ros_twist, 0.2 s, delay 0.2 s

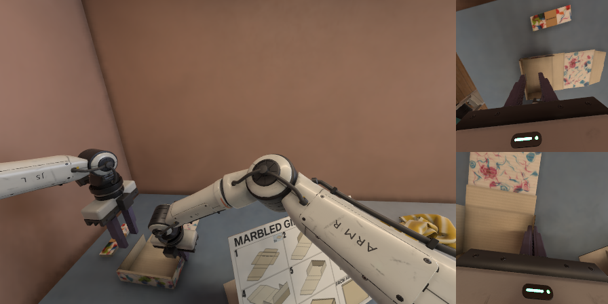R 553 7 19, 24 -12 -96, -43 -90 0, 1. L 571 161 158, 0 -3 -100, 91 -41 1, 36. Base. Camera 158 -28 581, 88 -29 -39, -31 -95 0

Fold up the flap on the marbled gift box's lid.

right_twist: {linear: {x: -0.179, y: -0.026, z: 0.014}, angular: {x: -0.04, y: -0.11, z: 0.50}}
right_gripper: {position: 0.000}
left_twist: {linear: {x: 0.089, y: -0.020, z: -0.082}, angular: {x: 0.00, y: -0.24, z: 0.47}}
left_gripper: {position: 0.000}
cmd_vel: {linear: {x: 0.000, y: 0.000}, angular: {z: 0.00}}
